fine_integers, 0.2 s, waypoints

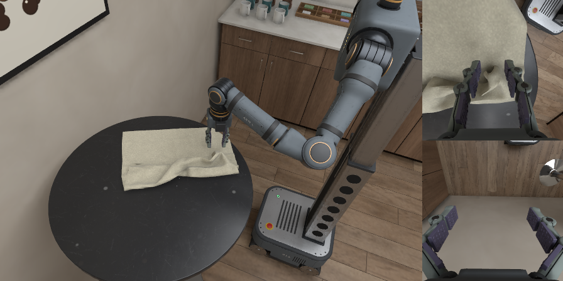R 402 -337 1417, 0 0 -100, 0 100 0, 106. L 441 391 1129, 1 -3 -100, -89 -45 0, 39. Camera 223 1088 1908, 22 -65 -73, -93 -38 5
40242,-33708,141707,8,-31395,14,10594,44125,39146,112941,26629,-16323,420,3913

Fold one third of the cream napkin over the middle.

40233,-33685,141718,9,-31410,16,10600,43176,40051,110741,27064,-15963,-17,3821
